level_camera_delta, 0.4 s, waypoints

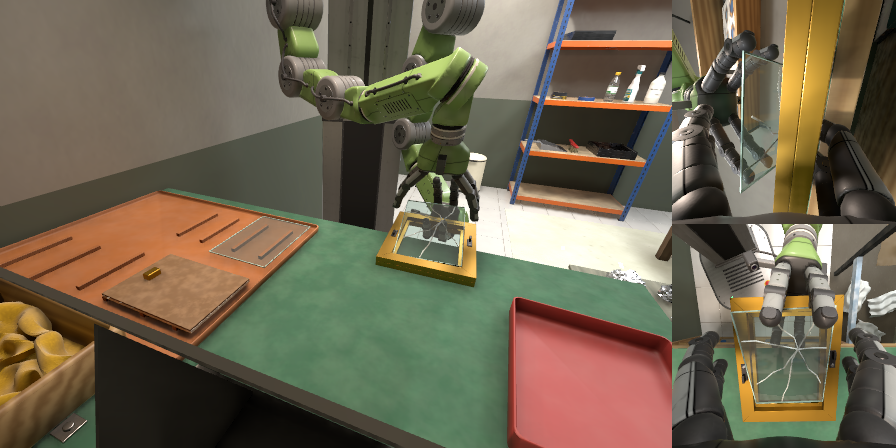R 218 262 628, 8 97 22, 93 0 -37, 126, tips 18 -79 144, 18 79 144, -18 79 144, -18 -79 144. L 226 300 632, -47 -38 -80, -18 93 -33, 75, tips 18 7 146, 18 -85 142, -18 -90 139, -18 2 144. Base. Camera 340, 1 45 90, 100 -2 0

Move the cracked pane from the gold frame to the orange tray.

R510503506500500499500t500500500i500500500m500500500r500500500 L500500500501500500499i500500500m500499501r500499500 B500500500
